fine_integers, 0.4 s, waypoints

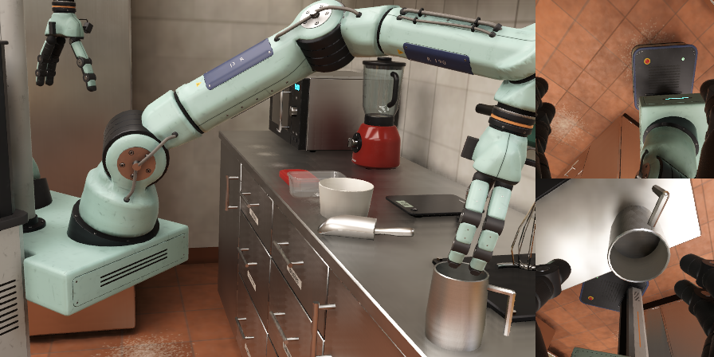R 149 -818 153, -5 20 -98, -96 -26 0, 114, tips 0 -69 177, 15 68 178, -15 68 178. L 341 295 299, 0 0 -100, 0 -100 0, 152, tips 0 92 177, 15 -91 178, -15 -91 178. Camera -732 -995 447, 83 50 -24, 53 -85 4
14889,-81761,15306,-23874,18195,2472,11415,0,-6909,17671,1517,6752,17823,-1517,6761,17792,34146,29451,29915,31410,-1,11,15230,0,9202,17657,1517,-9062,17800,-1517,-9062,17800

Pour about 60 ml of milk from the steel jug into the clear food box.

14111,-82563,15411,-23904,18235,2408,11448,0,-6869,17666,1517,6751,17816,-1517,6760,17784,34149,29472,29925,31418,4,5,15230,0,9205,17655,1517,-9064,17799,-1517,-9064,17799
